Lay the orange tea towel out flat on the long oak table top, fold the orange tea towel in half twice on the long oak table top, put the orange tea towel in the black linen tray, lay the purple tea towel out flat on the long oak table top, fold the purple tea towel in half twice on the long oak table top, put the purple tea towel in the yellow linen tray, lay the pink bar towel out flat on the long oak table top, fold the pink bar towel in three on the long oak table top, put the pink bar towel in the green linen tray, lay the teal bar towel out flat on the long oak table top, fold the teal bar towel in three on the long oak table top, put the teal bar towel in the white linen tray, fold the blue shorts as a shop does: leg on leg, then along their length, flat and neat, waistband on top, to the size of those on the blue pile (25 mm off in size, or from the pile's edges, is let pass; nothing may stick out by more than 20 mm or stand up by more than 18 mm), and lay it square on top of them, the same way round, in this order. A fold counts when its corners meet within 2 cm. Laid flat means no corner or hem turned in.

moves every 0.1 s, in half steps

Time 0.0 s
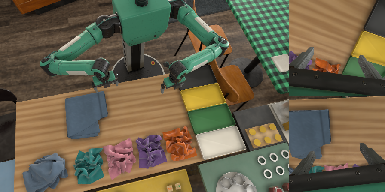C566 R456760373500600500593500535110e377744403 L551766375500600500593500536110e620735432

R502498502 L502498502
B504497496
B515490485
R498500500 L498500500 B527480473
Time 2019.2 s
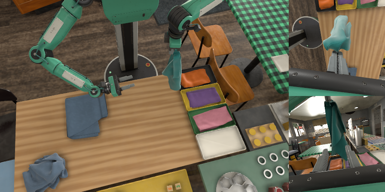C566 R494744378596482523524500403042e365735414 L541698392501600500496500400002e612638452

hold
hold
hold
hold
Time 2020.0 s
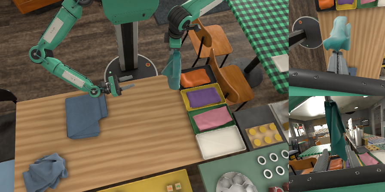C566 R494744378596482523524500403042e365735414 L541698392501600500496500400002e612638452

hold
hold
hold
hold
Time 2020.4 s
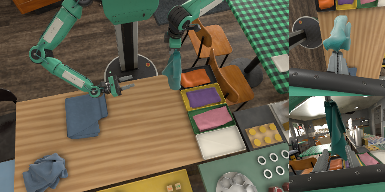C566 R494744378596482523524500403042e365735414 L541698392501600500496500400002e612638452

hold
hold
hold
hold
hold
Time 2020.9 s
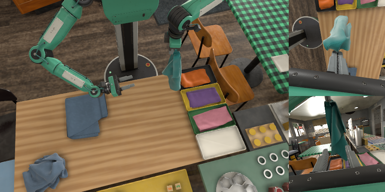C566 R494744378596482523524500403042e365735414 L541698392501600500496500400002e612638452

hold
hold
hold
hold
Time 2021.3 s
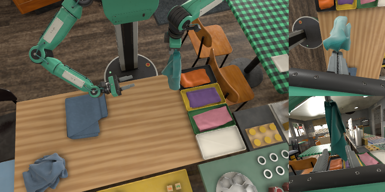C566 R494744378596482523524500403042e365735414 L541698392501600500496500400002e612638452

hold
hold
hold
R530494501500504500493
R558490502500508500500
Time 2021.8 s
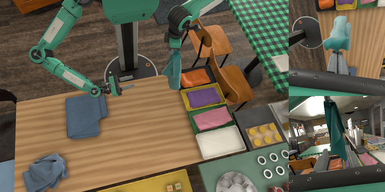C566 R496744377596482522523500403035e366736413 L541698392501600500496500400002e612638452

R570488501500510498493
R568490499500510498500
R568490501500510498500
R568488501500510498500
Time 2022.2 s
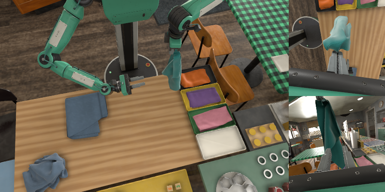C566 R511742377597481515516500401028e375742410 L541698392501600500496500400002e612638452

R568488501500510498500e552520479
R568490499500510498500
R568492499500510500503
R564494498500510500500
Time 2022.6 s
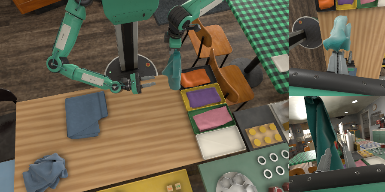C566 R526740376598480509509501400031e386747406 L541698392501600500496500400002e612638452

R540496500498506500495 L500498504
R512498503
hold
L498498502500498500500
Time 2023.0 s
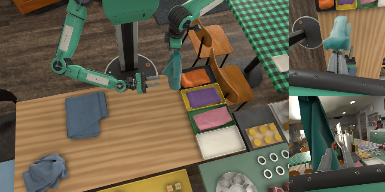C566 R531740376598480506506500400026e390749406 L541698392501600500496500400002e612638452

hold
hold
hold
R522494506 L500498504
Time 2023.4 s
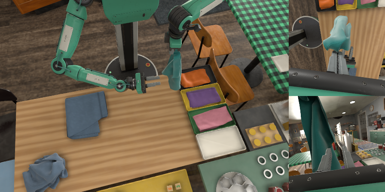C566 R531740376598480506506500400026e390749406 L541699392501600500497500400002e612638452

R541488512
R551484515
R547486515
R527490511
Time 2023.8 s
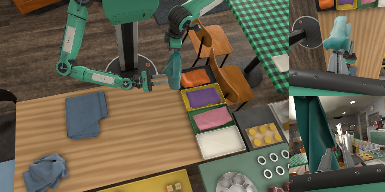C566 R541737378598480506506500400026e398750403 L541698392501600500497500400002e612638452

R508496505
hold
hold
hold
